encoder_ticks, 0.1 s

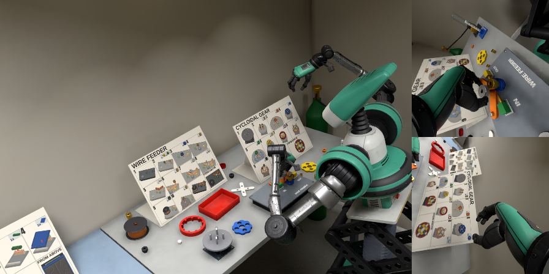R joints 118 81 -66 107 106 -78 -21, 486 -318 336, 31 -7 -95, 65 74 16, 32, tips 15 23 124, 24 70 125, 6 70 125, -10 40 66, -22 39 60. L joints 48 44 -34 135 77 -81 -40, 389 49 91, 35 -8 -93, 20 98 -1, 17, tips 15 -24 124, 16 -67 125, 7 -45 63, -10 -42 56, -22 -42 51. Torso joints 180. Base. Camera -353 1464 1169, 56 -68 -48, -81 -58 -12
3390,2969,1302,3265,3256,1157,1809,32,15,23,124,24,70,125,6,70,125,-10,40,66,-22,39,60,2597,2550,1666,3588,2930,1129,1590,17,15,-24,124,16,-67,125,7,-45,63,-10,-42,56,-22,-42,51,180,0,0,2048

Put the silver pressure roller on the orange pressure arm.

3390,2969,1302,3265,3256,1157,1809,32,15,22,124,24,70,125,6,70,125,-10,40,65,-22,39,60,2590,2552,1663,3587,2924,1135,1586,2,17,-41,119,18,-50,120,7,-45,63,-11,-42,57,-22,-42,50,180,0,0,2048
